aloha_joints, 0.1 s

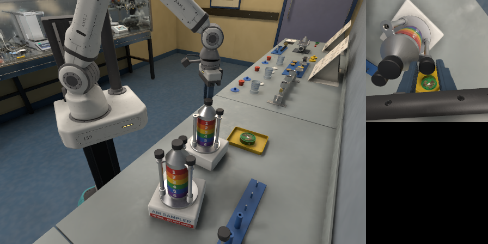R joints -56 21 111 0 48 163, 329 395 243, 0 0 -100, -95 31 0, 30. Torso joints 556. Base. Camera 895 -47 613, -72 42 -56, 51 86 0
[-0.971, 0.366, 1.940, 0.005, 0.835, 2.850, 0.27, 0.556, 0.000, 0.000, 0.000]

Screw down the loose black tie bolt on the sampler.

[-0.971, 0.355, 1.929, 0.004, 0.860, 2.329, 0.27, 0.556, 0.000, 0.000, 0.000]
